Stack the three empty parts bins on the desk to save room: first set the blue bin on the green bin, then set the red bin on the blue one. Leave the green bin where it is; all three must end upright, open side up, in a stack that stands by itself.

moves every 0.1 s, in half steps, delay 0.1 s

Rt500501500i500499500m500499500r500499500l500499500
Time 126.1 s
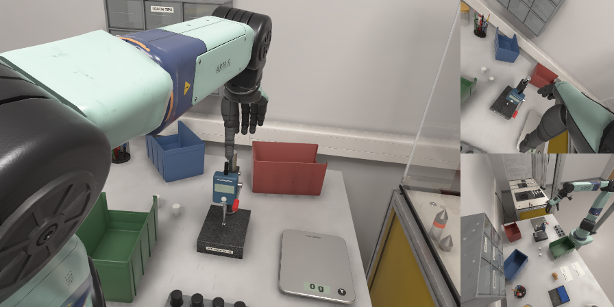C528 R504571399500600500518500598096t515488623i521606624m504606625r487607622l472604602e469522282

R492504514t500511501i500488501m500488500r500488500l500491505
R481512533501502498500t500512501i500486501l500492504
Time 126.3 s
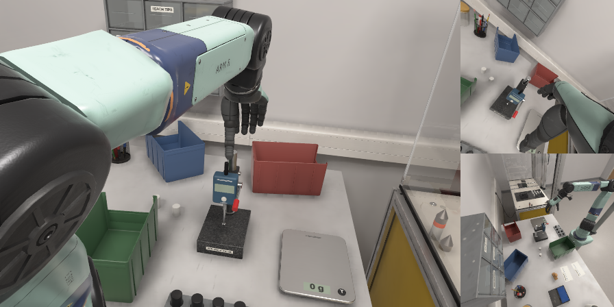C528 R504571399500600500518500598096t515489623i521604625m504605625r487606622l472603603e469522282

R469520563502506496500t500514501i500487500m500488500r500489500
R460522585502508496500t500513500i500488500m500488500r500488500l501489503
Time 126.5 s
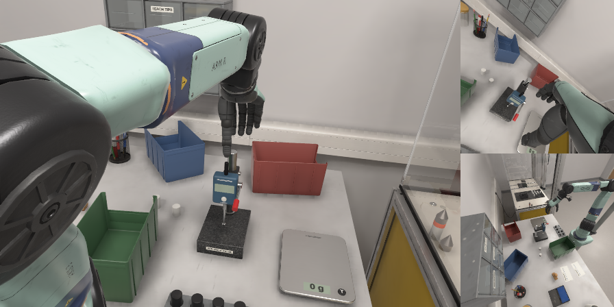C528 R502572403500600500519500598080t515499624i521593625m504595625r487596622l472596607e468520284

R454522604502508496500t500511500i500495500m500488500r500488500l500494502
R452522612502506496500t500505500i500495500m500495500r500495500l500495501
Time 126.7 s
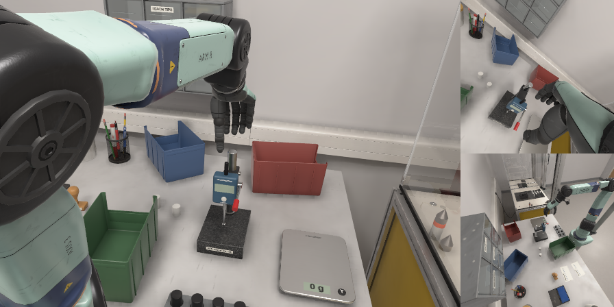C528 R498574411502600500522499598065t515507624i521586625m504588625r488588622l473588609e466517290

R453520615502506496500i500499500r500497500l499499499
R451518616502508496500t500509500i500494500m500499500l499500499
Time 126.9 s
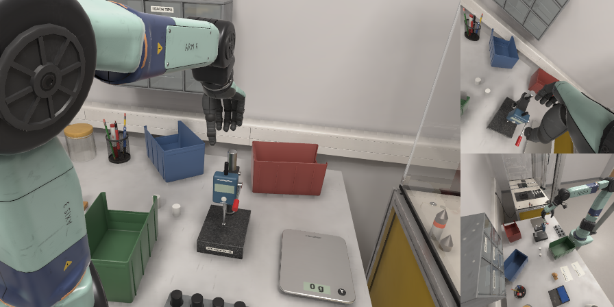C528 R494576421503600501524499597059t515510624i521584625m504584625r488585622l473584611e462512300

R451518616502510494500t500499500i500499500m500499500l499502498
R451520616502510494500t500509499i500494499m500496499l499503498
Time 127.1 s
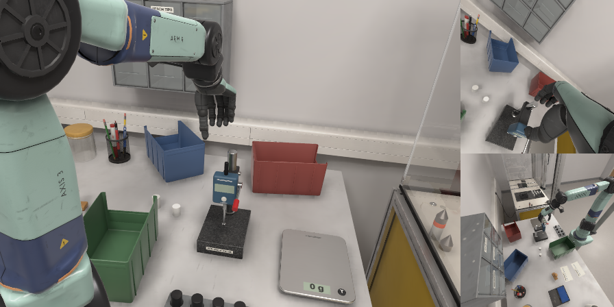C528 R489578432504600500526499597054t515514625i521582625m504584625r488584622l473582611e455509312

R452522614503510493500t500497500i500501500m500499500l499503499
R449524615501512492500m500499500l500501499e381522637
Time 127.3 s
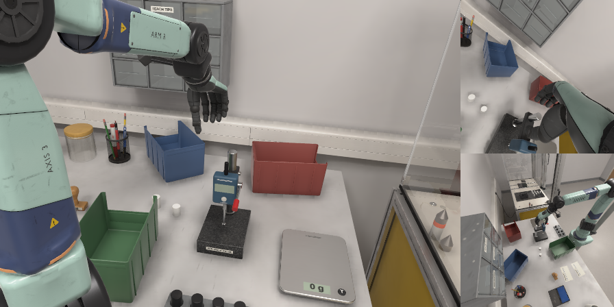C528 R485580443506600501529498596051t515515624i521580625m504582625r488583622l473584610e444507325

R446528612502512490500e394534627
R444532611502514490500
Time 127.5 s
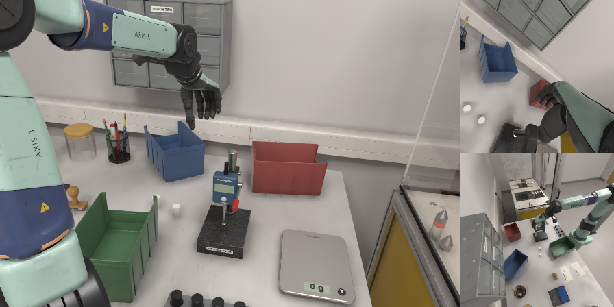C528 R480582453508600501533497594055t515512625i521582625m504582625r488583622l472585609e433509338

R443534608502516490500
R440538607503518488500
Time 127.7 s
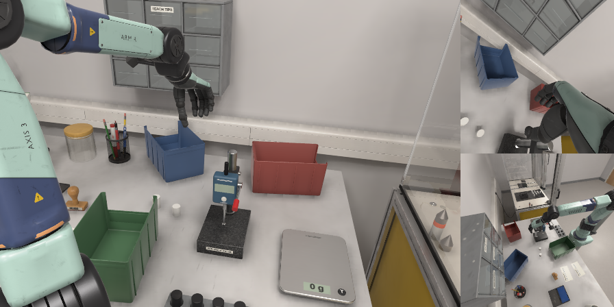C528 R475585463512599501537495593056t515512625i521582625m504582625r488583622l473584609e424513349

R438542604502518486500
R435546603503518484500
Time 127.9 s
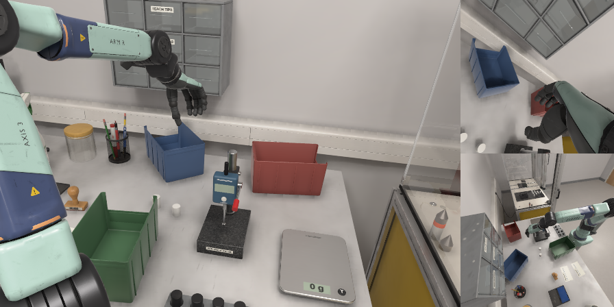C528 R470588473515599500542493591056t515511625i521582625m504582625r488583622l473584609e416518359

R436550601503520484500
R434552598503520484500
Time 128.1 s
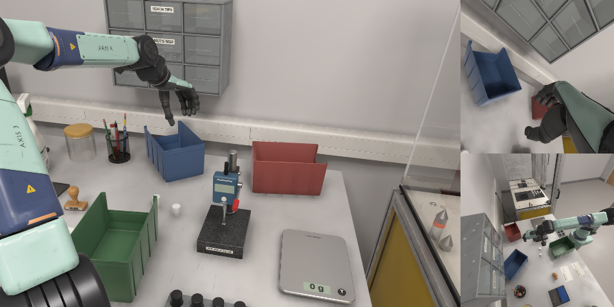C528 R464592482521598499547491588056t515511625i521582625m504582625r488583622l473584609e408526368

R433556596503522482500
R432558593501524481500
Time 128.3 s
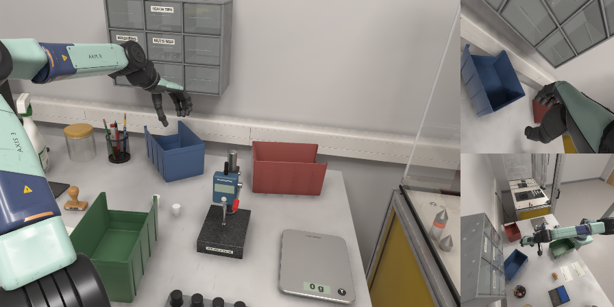C528 R458597491525597498552488585056t515511625i521582625m504582625r488583622l473584609e400535377

R431562590502524479500
R432566589502524479500
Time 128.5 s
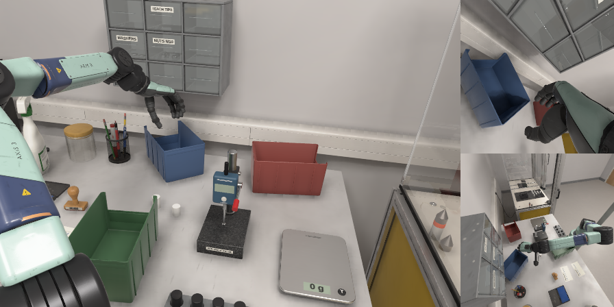C528 R452602500531595496558484580056t515511625i521582625m504582625r488583622l473584609e395547384

R434568583504524480500
R442566575503522482500
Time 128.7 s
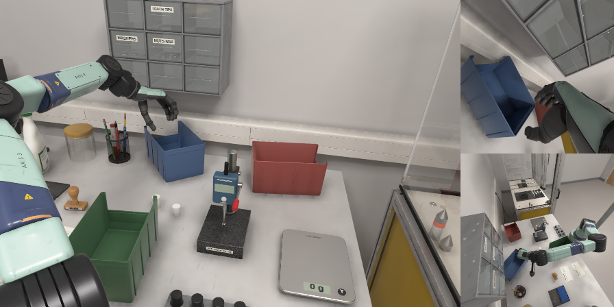C528 R446608508537593495562479575056t515511625i521582625m504582625r488583622l473584609e392559392

R450558561502520486500
R462550549500516489500
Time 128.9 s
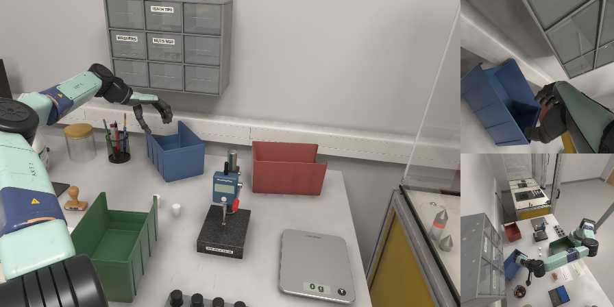C528 R441614514542590493566475570056t515511625i521582625m504582625r488583622l473584609e393571399

R476534531500510494500
hold
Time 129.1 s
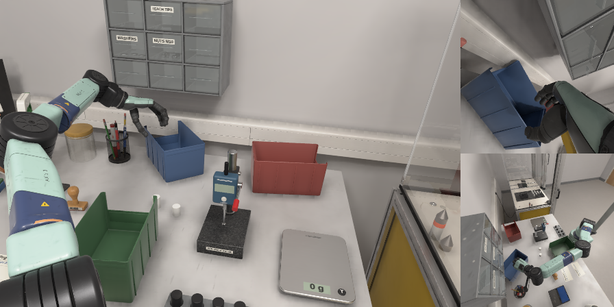C528 R438618519545589490569473567056t515511625i521582625m504582625r488583622l473584609e398580406

hold
R500500500500500500500
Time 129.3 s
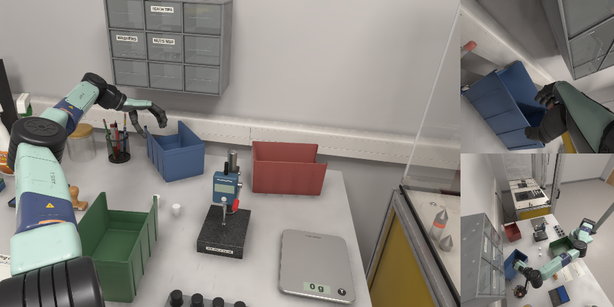C528 R437620520545589490569472566056t515511625i521582625m504582625r488583622l473584609e401584408

hold
Rt500501500i500499500m500499500r500499500l500498500
R500516500t500510500i500495500m500490500r500490500l500494500
R499540502t500505500m500495500r500490500l500494500
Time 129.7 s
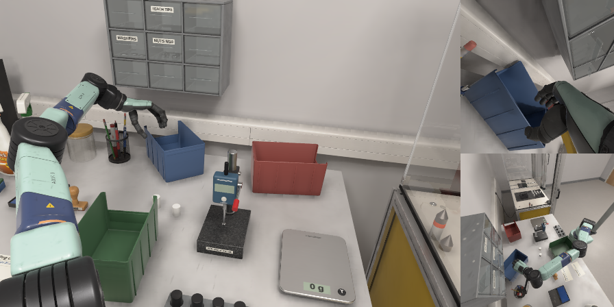C528 R437620520545589490569472566055t515511625i521582625m504582625r488583622l473584609e401584408

R499566502t500504500i500495500m500495500r500495500l500494500
R499580502t500504500i500495500m500497500r500497500l500496500
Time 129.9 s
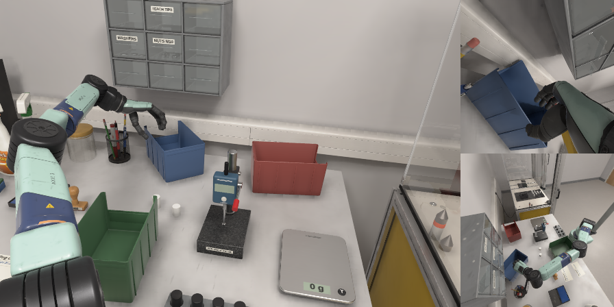C528 R437622520545589490569472566044t515517625i521578625m504576625r488576622l473579609e401585408

R499578502498498499500t500500499i500499500m500499500l500497500
R500564500t501512498i500494499m500497499e495538502
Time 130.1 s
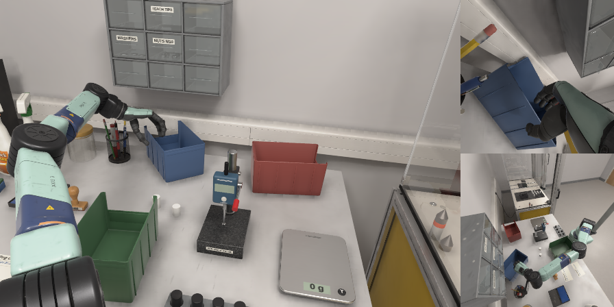C528 R437629520545589490569472566042t515518625i521576625m504575625r488575622l473576609e400588408

R500542500t500502500i500499500m500499500
Rt501513498i500493499m500496499
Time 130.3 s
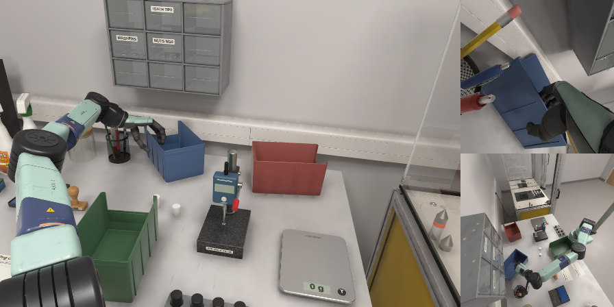C528 R437636520546588490569472567038t515521624i521574625m504574625r488573622l473575609e400592409

Rt500499500i500501500m500501500
Rt499496500i500501500m500500501
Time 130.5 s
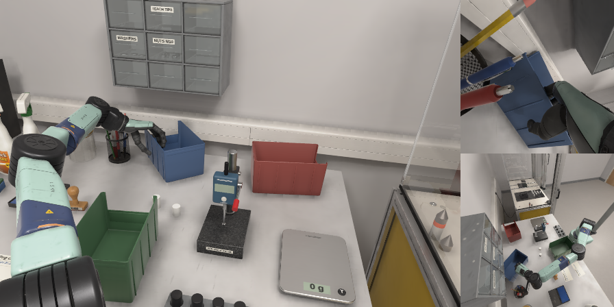C528 R437639520546588490569472567032t516525624i521572625m504572625r488573622l473575609e399594409

R500500500m500501501
Rt500497501r500498500l500498500
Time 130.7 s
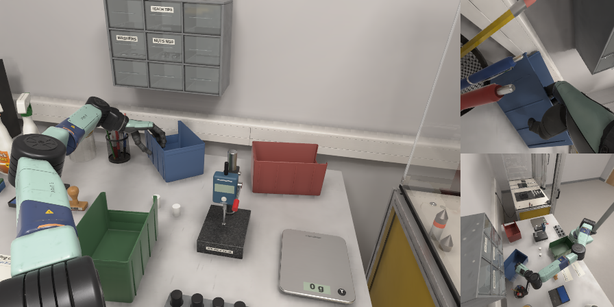C528 R437639520546588490569472567032t515526623i521572625m504573625r488573622l473575609e399594409

Rt500503501i500496501m500495500r500494500l500495500
Rl500495500
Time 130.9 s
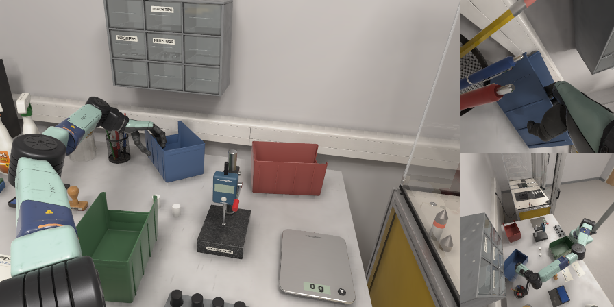C528 R437639520546588490569472567035t515522624i521572625m504572625r488572622l473575609e399594409

Rt500505500i500495500m500495500r500494500l500495500
Rt500505500i500493500m500494500r500494500l500495500
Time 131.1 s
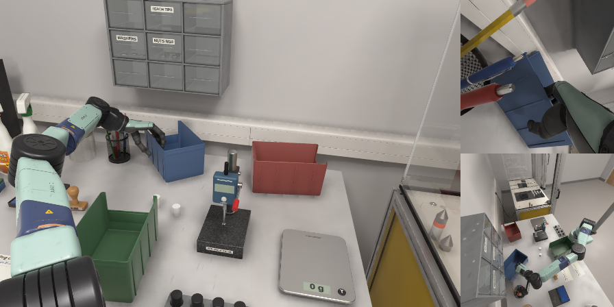C528 R437639520546588490569472567030t515525625i521570626m504569626r488568622l473571609e399594409

Rt500505500i500493500m500495500r500494500l500495500
Rt500504500i500494500m500494500r500494500l500495500
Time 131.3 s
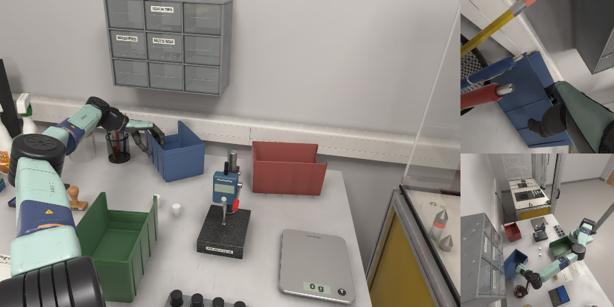C528 R437639520546588490569472567024t515527624i521567626m504566626r488565622l472568609e399594409

Rt500504500i500493500m500494500r500494500l500495500
Rt500505500i500493500m500494500r500494500l500495500
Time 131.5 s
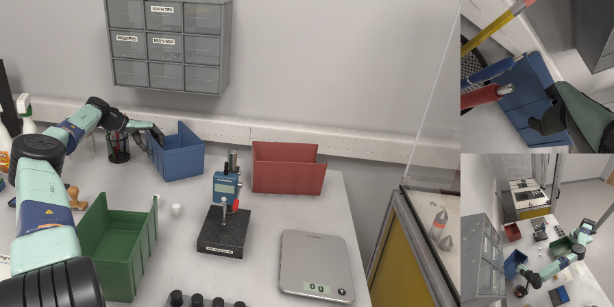C528 R437639520546588490569472567017t515530625i521562626m504563626r488561622l472565609e399594409

Rt500505500i500499500m500494500r500494500l500495500
Rt500505500m500494500r500494500l500495500
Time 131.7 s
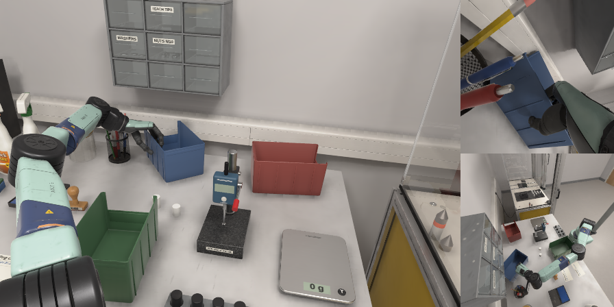C528 R437639520546588490569472567011t515533625i521558626m504558626r488557622l472562609e399594409

Rt500505500m500494500l500495500
Rt500505500l500495500
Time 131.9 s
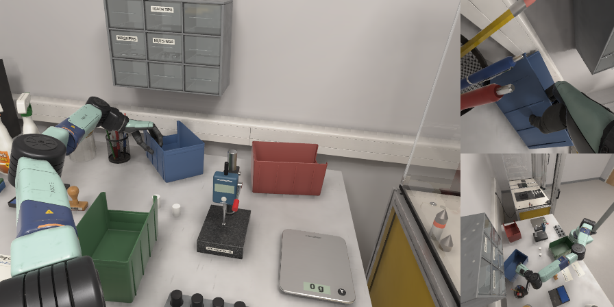C528 R437639520546588490569472567006t515535625i521558626m504555626r488553622l472558609e399594409

Rt501510496i500492497m500498498r500498499l500495500
Rt503526488i499483494m500494496
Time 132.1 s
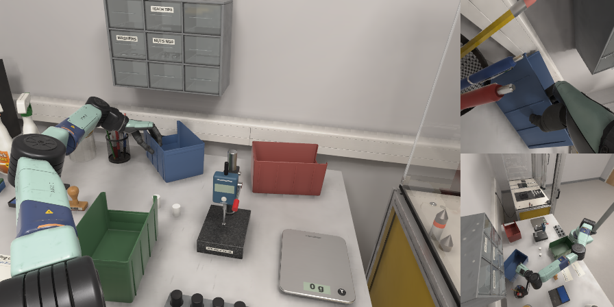C528 R437639520546588490569472567004t515537625i521559626m504552626r488551622l472555609e399593409

Rt505539477i499478490m501489493
Rt506540475i499481491m501488493r501493497
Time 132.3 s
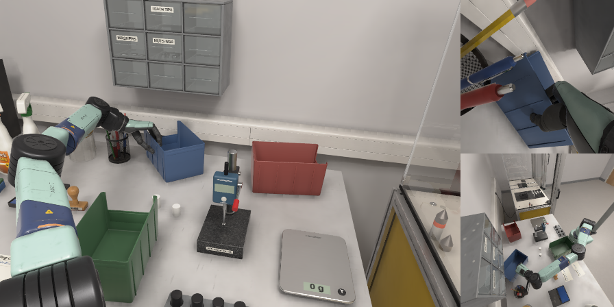C528 R437639520546588490569472567000t516539624i521554624m504552625r487551622l472553609e399594409

Ri500480491m501487493l502497499
Rt506538477
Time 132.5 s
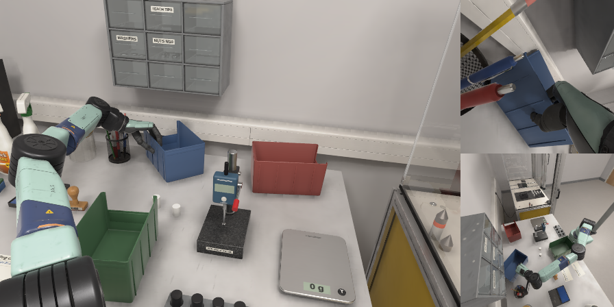C528 R437639520545589489569473567000t516541623i518554624m504552625r487551622l472553609e399594409

Ri501479490
Rt505538477l500499500
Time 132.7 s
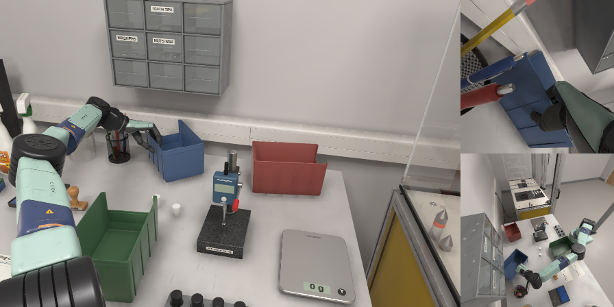C528 R437639520545589489569473567000t516541623i519554625m505551625r487549621l473551609e399593409

R499496502
hold
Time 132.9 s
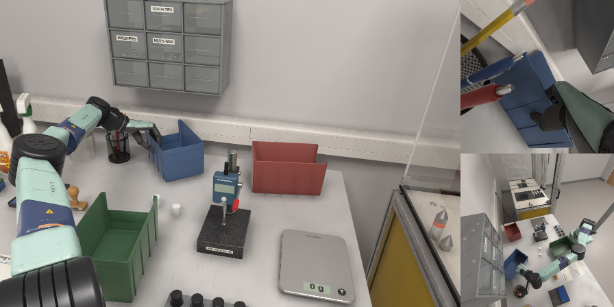C528 R437639520545589489569473567000t517541623i521554625m505551625r487549621l473550609e399593409

Rt503538476i498481490
hold
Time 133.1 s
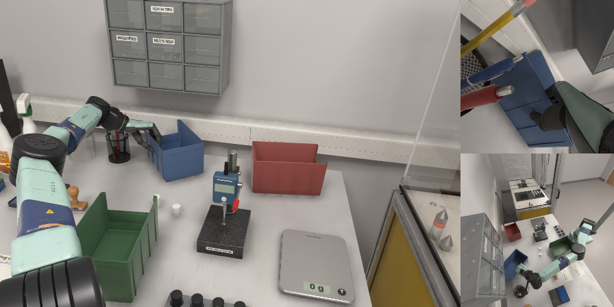C528 R437639520545589489569473567000t517541623i522553625m505551625r487549621l473551609e400593409

hold
R500472496
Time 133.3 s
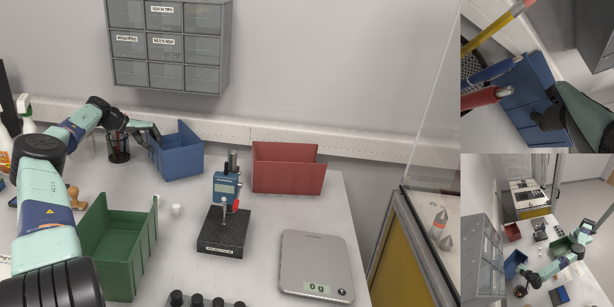C528 R437639520545589489569473567000t517541623i520554625m505551625r487549621l473550609e400593409

R498446488
R495416472
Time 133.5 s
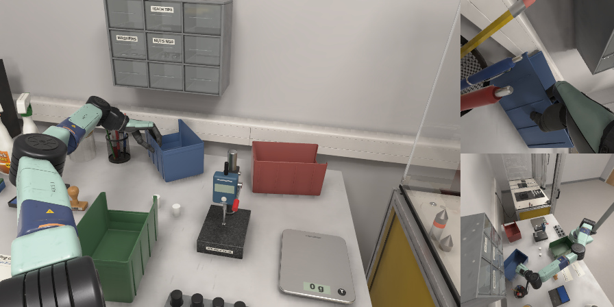C528 R437638520545589489569473567000t517541623i520554624m505551625r487549621l473550609e399593409

R489404450501502498500
R486402427
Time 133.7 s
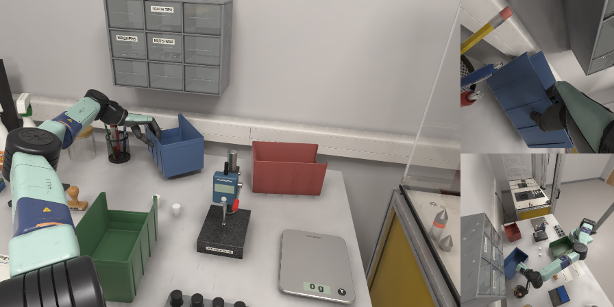C528 R437631518545589490569473567000t517541623i520554624m505551625r487549621l473550609e397588407

R483412406
R482426395501502498500t502537477i500480490r501494497l500498499e415434403
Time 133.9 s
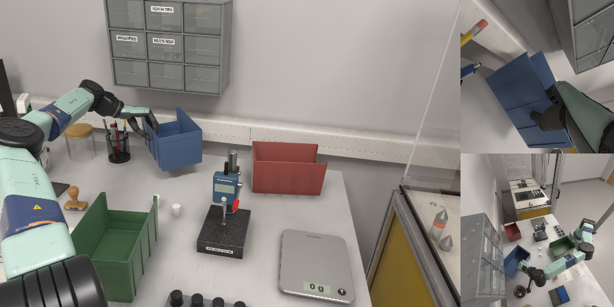C528 R435622512545589490569473567000t517541623i520554624m505551625r487549621l473550609e391580401

R481436386501504498500
R480446383501506498500
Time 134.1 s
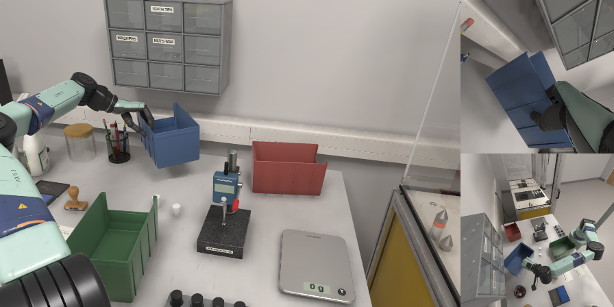C528 R434615502545589490570473566000t517541623i520554624m505551625r487549621l473550609e383573392

R479452380499506497500
R478458378499508497500
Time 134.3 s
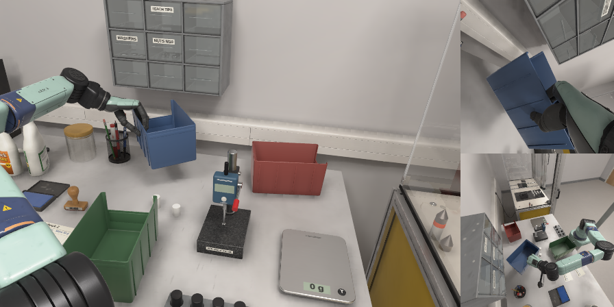C528 R432610492544589489571473565000t516541623i519554624m505551625r487548621l472549608e376568382

R479460376499508497500
R479464376499510497500e457472391
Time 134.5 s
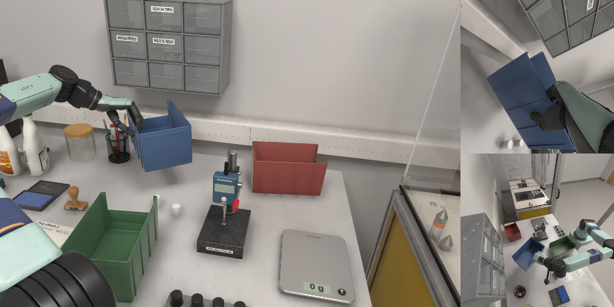C528 R430606481544589488572473564000t516541623i519554624m505551625r487548621l472549608e371563372

R479466376500510496500
R476468377500512496500
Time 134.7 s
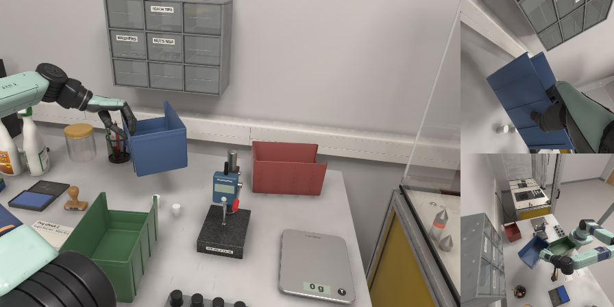C528 R428602466544589487574473562000t516541623i519554624m505551625r487548621l472549608e366559357

R477468375501512498500
R477470375501514498500
